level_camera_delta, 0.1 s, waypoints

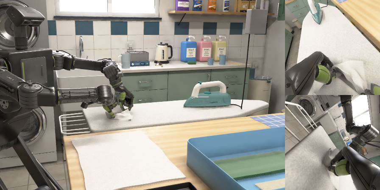R -147 436 1364, 30 88 38, -27 -30 92, 0, tips 14 38 125, 17 51 126, 6 45 63, -10 43 56, -22 42 51. L -87 445 1454, -10 93 -36, -89 -25 -39, 0, tips 16 -39 121, 17 -54 122, 6 -43 71, -10 -40 63, -21 -39 56. Camera 462, 0 24 97, 100 -1 0

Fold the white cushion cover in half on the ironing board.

R500500500499500500500t503525490i504478490m500499501r500499500l501499500 L499499499499500502500t500493499i500506499m500500496r500500496l500500499
